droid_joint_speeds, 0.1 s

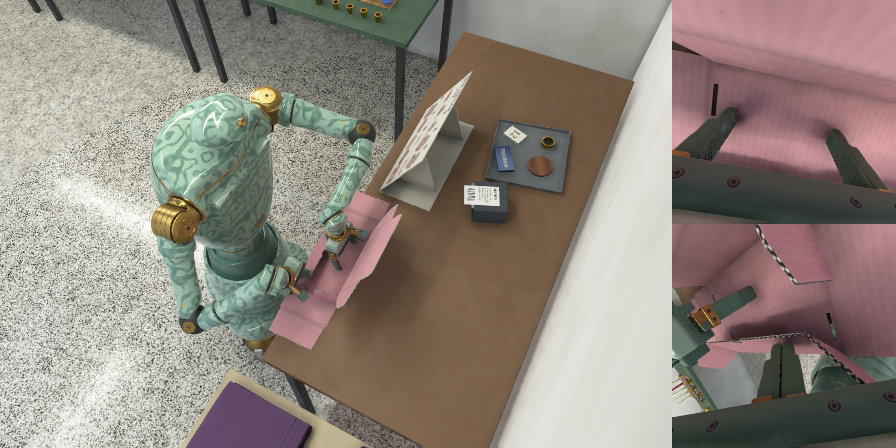R joints 25 32 -25 129 98 -109 94, 388 -99 67, 8 60 -79, -10 -79 -61, 0. L joints 89 20 -101 104 94 -94 118, 457 41 16, 15 0 -99, 2 -100 0, 100. Torso joints 259. Base. Camera 984 -718 1715, -31 42 -85, 87 48 -7

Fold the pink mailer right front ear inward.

[-0.80, -0.07, 0.58, 0.34, -0.24, 0.61, -0.50, 0.95, 0.00, 0.00, 0.00, 0.00, 0.00, 0.00, 0.00, 0.09, 0.000, 0.000, 0.000, 0.00]
